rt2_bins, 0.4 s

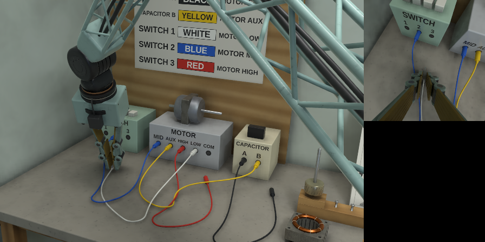R 830 -610 28, 7 -34 -94, -98 -21 0, 12. Camera 235 325 545, 36 -87 -34, -92 -39 3

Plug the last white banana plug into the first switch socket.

0 128 128 132 128 128 128 255
